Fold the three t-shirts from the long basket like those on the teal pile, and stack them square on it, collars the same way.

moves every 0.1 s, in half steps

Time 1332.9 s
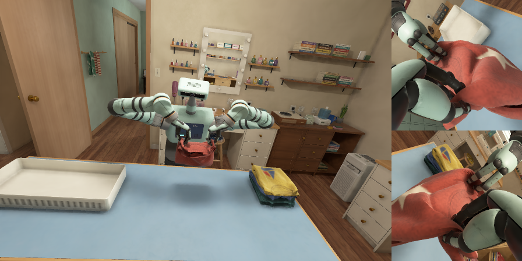C524 R492598435503599485600497506002t514534604i518549606m503547606e408575469 L531598434496599486599505511000t513466604i522454605m502453605e610578487

hold
hold
hold
B500502500
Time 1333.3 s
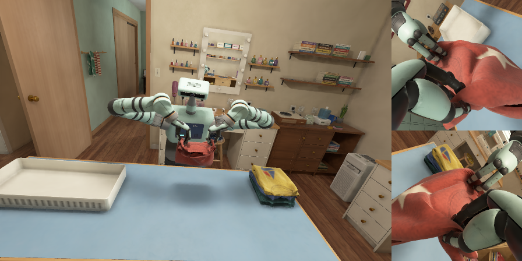C524 R492598435503599485600497506002t514534604i518549606m503547606e408575469 L531598434496599486599505511000t513466604i522454605m502453605e610578487

B499508500
B498517500
R509496506 B497525500
B496532500
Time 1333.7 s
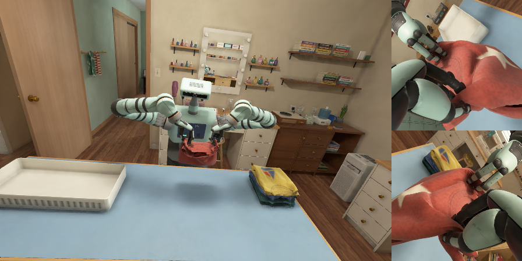C524 R498599436504599485600497506002t514534604i518549606m503547606e415574470 L537598435497599486599505511000t513466604i522454605m502453605e617578488

B496540500
B495547500
B494552500
B494557500
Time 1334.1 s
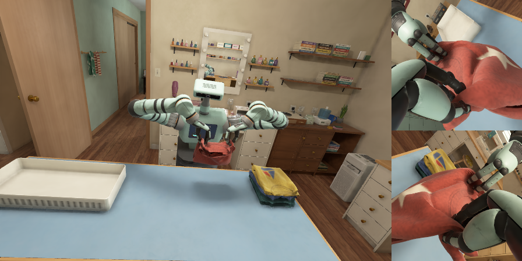C524 R518599440504599485600497506002t514534604i518549606m503547606e435575474 L557598439496599486599505511000t513466604i522454605m502453605e637578492

B493561500
B493564501
B493566501
B492568500
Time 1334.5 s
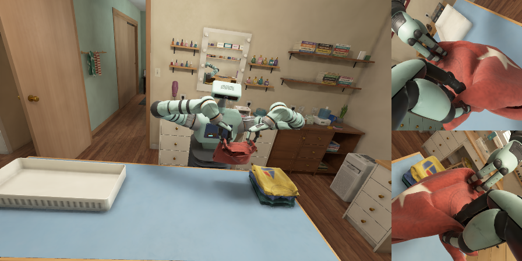C524 R547598446504599485600497506002t514534604i518549606m503547606e463575480 L586598445496599486599505512000t513466604i522454605m502453605e665578498

B492569500
B492567500
L501496503 B493565500
B493562500
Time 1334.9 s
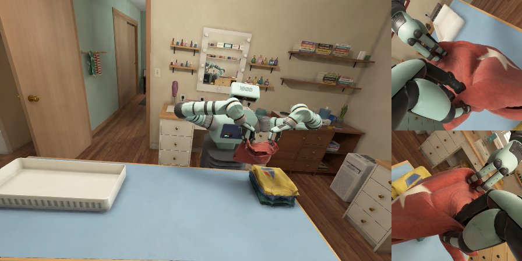C524 R577598452503599485600498506002t514534604i518549606m503547606e492575486 L616598451496599486599506512000t513466604i522454605m502453605e694578504

B493558500
B494553501
B495548501
B495541500
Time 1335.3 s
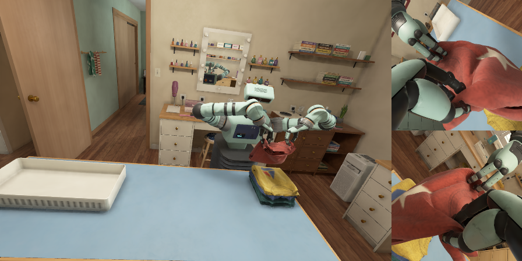C524 R601598457503599485600498506002t514534604i518549606m503547606e516575490 L641598456496599486599506512000t513466604i522454605m502453605e718578509

B496534500
B497527500
B498519500
B499511500
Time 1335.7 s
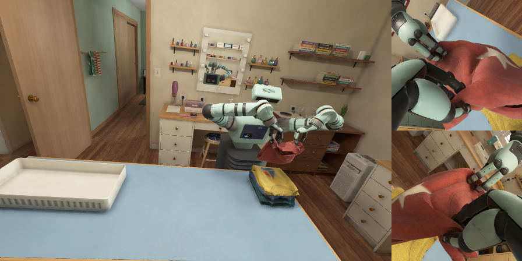C524 R614598460503599485600498506002t514534604i518549606m503547606e529575493 L653598458496599486599506512000t513466604i522454605m502453605e730578511

hold
hold
hold
hold
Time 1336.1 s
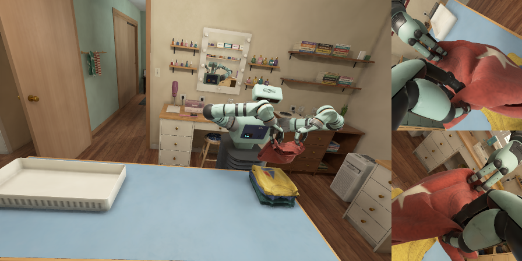C524 R614599459504599485600497506002t514534604i518549606m503547606e530575493 L653598458496599486599505512000t513466604i522454605m502453605e732578511

hold
hold
hold
hold
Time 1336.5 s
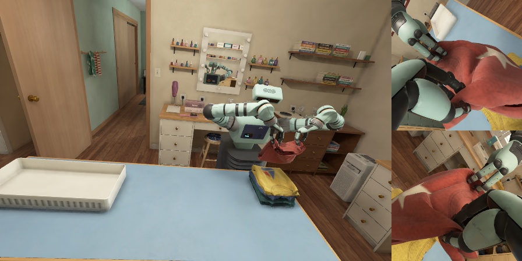C524 R614598460503599485600497506002t514534604i518549606m503547606e530575493 L653598458496599486599506512000t513466604i522454605m502453605e732578511

hold
hold
hold
R497506514 L497506514
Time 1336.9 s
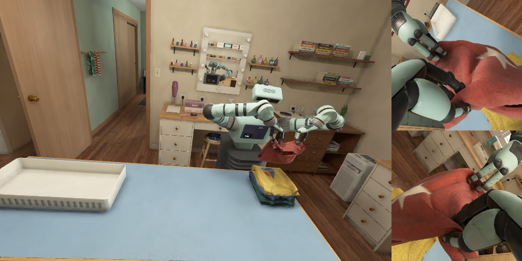C524 R614599460503599485600497506002t514534604i518549606m503547606e530575493 L653598458496599486599505512000t513466604i522454605m502453605e732578511

R493514523 L493514523
R491514527t500512495i499489496m501494497 L493516527
R491514527t500514494i499488495 L493518527
R492516525t501516493i499486494m501493496 L491518527
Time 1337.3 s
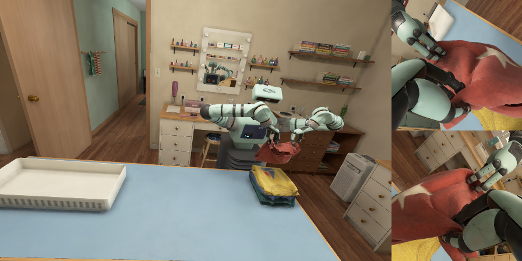C524 R612603465504599484600497506001t514534604i517549606m503547606e526576495 L651603464496599486599505512000t513466604i522454605m502453605e734579513

R492516525500500500500t501518492i500484494m501492496 L492518525
R494520521t500512496i500489496m501494498 L496522520502502501500
R498524516t500511496 L498526516
R499528513t500514494i498488495m500494497 L498528514
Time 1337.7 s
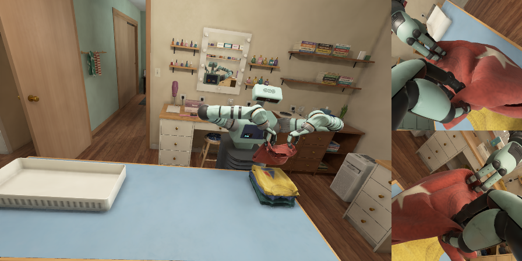C524 R611608469504599484600497506002t514534604i518548606m504547606e523578496 L650608468496599486599506511000t513466604i522454605m502453605e736581514

R497528512t500511496i499490496m500495497 L499528513
R499524508 L499524508
R500520504 L500522504
R499520502 L501522503
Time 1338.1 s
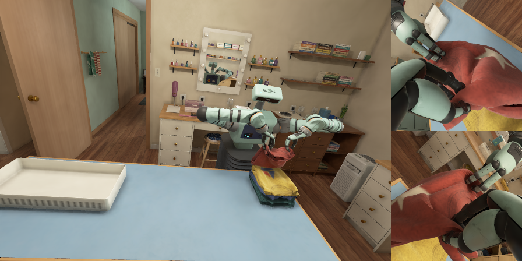C524 R611614470504599484600497506002t514534604i517549606m504547606e521580496 L650615469496599486599506511000t513466604i522454605m502453605e737584514

R500522500 L501522498
R500524489498500499500 L502522490497500501500
R501524481495500496500 L503524482495500502500
R501524477496500494500 L503524477495500502500
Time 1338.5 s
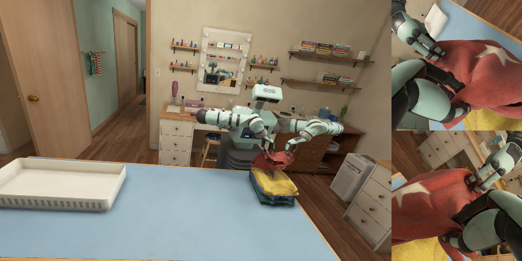C524 R612620467506598483600495506002t514534604i517549606m504547606e521583495 L651621465495599484599507511000t513466604i522454605m502453605e738587514

R501524477496500494500e500516494 L502524475494498504500
R502524475495502496500 L502524475494498504500e499516493
R502522473493502497500 L504522474495500502500
R502520475493500497500t500512496i500489496 L504518474493500501500
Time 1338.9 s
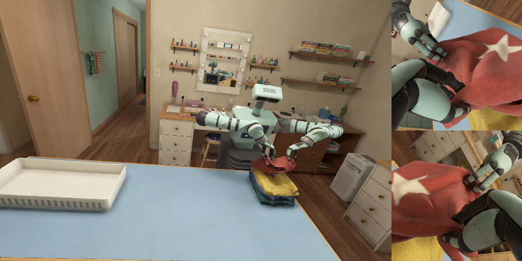C524 R612626460508597479600493506002t514534604i517549606m504547606e521586494 L651626459492598480599510511000t513466604i522454605m502453605e738590512

R502524475494500498500t500514494i500488495m500494497 L502522473493500501500
R501522470493502497500t500511496i500490496 L503522471493500501500
R501522470493502495500 L502522473492498503500
R502522475495500496500m500495498 L503522475
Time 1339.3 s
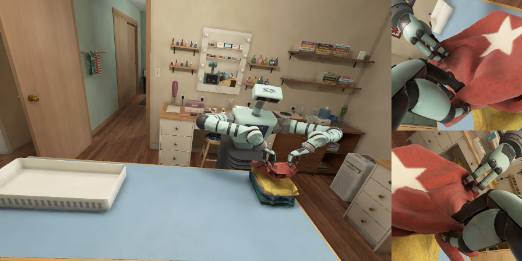C524 R613632453511596475599490505001t514534604i519549606m503548606e522591492 L652632452491596475599512511000t513466604i522454605m502453605e738595510

R502524479496500499500 L502524479495500502500
R500524478497500497500 L501526481
R499524480495500496500 L502524479497500503500
R501524481 L502524479497498503500
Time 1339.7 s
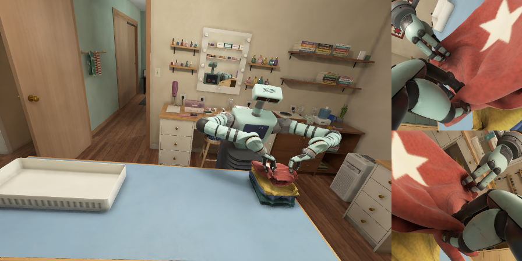C524 R613639448513595472599488506002t514534604i519549606m503548606e523596490 L652638446489596473598515511000t513466604i522454605m502453605e737600509

R501524481497500497500 L501526481495500502500
R501528481498500495500 L501528481497500503500
R500532483500500496500 L501532481500500504500
R500534483501500496500 L501534481500500504500
